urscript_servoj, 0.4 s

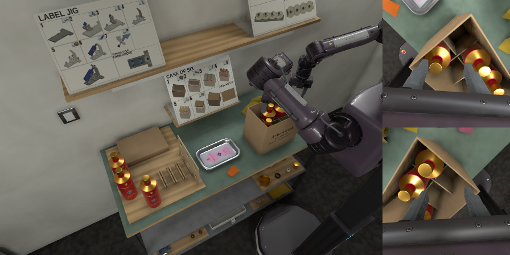R joints 119 24 -121 102 -66 22 30, 481 -101 327, 0 0 -100, -70 -71 0, 61. L joints 121 21 -125 100 -63 24 31, 492 100 323, 0 0 -100, 71 -70 0, 60. Torso joints 926. Base. Camera -186 831 1214, 61 -27 -75, -44 -89 -4
servoj([2.0830, 0.4181, -2.1203, 1.7752, -1.1533, 0.3868, 0.5172]) # right
rq_move(114) # right
servoj([2.1090, 0.3734, -2.1844, 1.7371, -1.0948, 0.4229, 0.5357]) # left
rq_move(115) # left
set_torso([0.926])
set_base([0.000, 0.000, 0.0000])

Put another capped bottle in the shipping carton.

servoj([2.1179, 0.4721, -2.0924, 1.8746, -1.1802, 0.3830, 0.5658]) # right
servoj([2.1139, 0.3367, -2.2115, 1.5833, -1.1186, 0.4988, 0.4200]) # left
set_base([0.000, 0.000, -0.0001])
